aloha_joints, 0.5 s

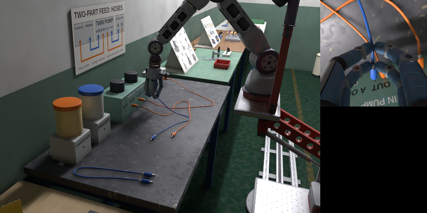R joints -21 36 105 0 38 -51, 786 202 88, 1 0 -100, 31 95 1, 0, tips 18 -8 148, 18 8 148, -18 9 146, -18 -10 146. Torso joints 430. Base. Camera 280 1585 654, 29 -87 -39, -94 -34 4
[-0.375, 0.633, 1.832, 0.003, 0.667, -0.885, 0.00, 0.018, -0.008, 0.148, 0.018, 0.008, 0.148, -0.018, 0.009, 0.146, -0.018, -0.010, 0.146, 0.430, 0.000, 0.000, 0.000]

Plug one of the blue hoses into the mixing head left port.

[-0.187, 0.578, 1.952, -0.006, 0.595, -1.021, 0.00, 0.018, 0.001, 0.145, 0.018, -0.003, 0.144, -0.018, 0.004, 0.144, -0.018, -0.004, 0.144, 0.430, 0.000, 0.000, 0.000]
